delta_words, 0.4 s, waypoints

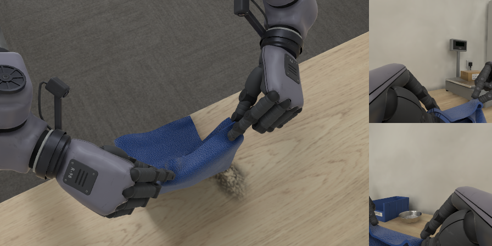R -2 558 233, 74 65 18, 56 -45 -69, 0, tips 13 39 125, 21 51 126, 5 45 63, -12 43 56, -28 40 50. L 106 557 309, -55 64 -53, -29 45 84, 0, tips 13 -39 126, 21 -54 127, 5 -45 63, -12 -43 55, -28 -40 51. Base. Camera 740, 4 87 50, 100 -5 0

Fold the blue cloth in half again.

R left 8 down 22 away 2t504514495i499486495m500500500r500500500l500499501 L left 5 down 20 near 2t503483495i498517493
